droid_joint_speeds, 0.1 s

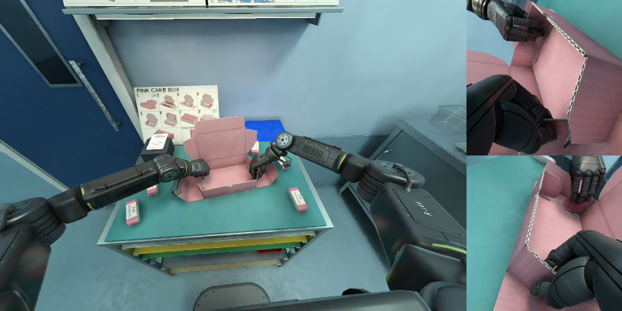R joints 66 40 -82 75 111 -62 -57, 521 -144 899, -18 2 -98, 14 99 0, 0, tips 14 34 104, 18 43 105, 2 42 106, -10 41 103, -23 39 92. L joints 60 44 -81 101 57 -35 -22, 546 86 913, 43 3 -90, -22 97 -7, 0, tips 11 -34 104, 17 -43 104, 4 -43 105, -10 -44 101, -25 -39 92. Torso joints 780. Base. Head -5 46. Camera 131 -8 1451, 69 -6 -72, -9 -100 0

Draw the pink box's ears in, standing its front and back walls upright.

[-0.02, 0.04, 0.00, 0.07, 0.01, 0.03, 0.05, 1.00, 0.000, 0.000, 0.000, 0.000, 0.000, 0.000, 0.000, 0.000, 0.000, 0.000, 0.000, 0.000, 0.000, 0.000, 0.000, 0.03, 0.00, -0.03, -0.03, 0.14, 0.04, -0.15, 1.00, 0.000, 0.000, 0.000, 0.000, 0.000, 0.000, 0.000, 0.000, 0.000, 0.000, 0.000, 0.000, 0.000, 0.000, 0.000, 0.000, 0.000, 0.000, 0.00, 0.00, 0.00]
